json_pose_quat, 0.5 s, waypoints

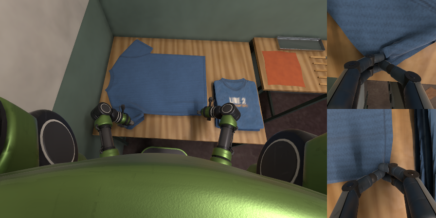R 408 -228 24, 30 1 -95, 1 -100 0, 0, tips 0 -2 140, 12 2 143, -12 6 144. L 297 243 24, 0 0 -100, 2 -100 0, 0, tips 0 2 141, 12 -3 144, -12 -4 144. Base. Camera 86 4 913, 35 3 -94, 7 -100 0
{"right": {"position": [0.408, -0.228, 0.024], "rotation": [0.003, -0.988, -0.006, -0.153], "gripper": 0.000, "thumb": [0.000, -0.002, 0.140], "index": [0.012, 0.002, 0.143], "middle": [-0.012, 0.006, 0.144]}, "left": {"position": [0.297, 0.243, 0.024], "rotation": [0.001, 1.000, 0.010, 0.002], "gripper": 0.000, "thumb": [0.000, 0.002, 0.141], "index": [0.012, -0.003, 0.144], "middle": [-0.012, -0.004, 0.144]}, "base": [0.000, 0.000, 0.000]}

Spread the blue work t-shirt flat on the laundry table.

{"right": {"position": [0.413, -0.228, 0.034], "rotation": [0.002, -0.989, -0.006, -0.145], "thumb": [0.000, 0.012, 0.132], "index": [0.012, -0.009, 0.137], "middle": [-0.012, -0.007, 0.137]}, "left": {"position": [0.309, 0.245, 0.054], "rotation": [0.000, 1.000, 0.010, 0.018], "thumb": [0.000, -0.012, 0.132], "index": [0.012, 0.011, 0.137], "middle": [-0.012, 0.011, 0.136]}, "base": [0.000, 0.000, -0.001]}
